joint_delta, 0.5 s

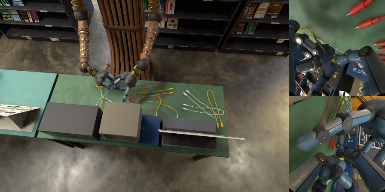R joints -32 -12 20 87 79 -57 -39, 514 38 880, 31 88 -35, 83 -8 55, 0, tips 0 16 156, 10 0 179, 0 -24 111, -11 0 179. L joints -25 -15 18 103 46 -61 -75, 541 55 887, 40 -63 -66, -15 67 -73, 6, tips 0 13 162, 119 0 175, 0 -13 161, -125 0 174. Torso joints 588. Base. Camera 1104 346 2061, -41 -7 -91, -11 99 -3

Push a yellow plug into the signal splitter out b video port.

Rt500503497i484500490m500498502r516501490 L500501500499500501500519t500509500i516500491m500490501r492500494
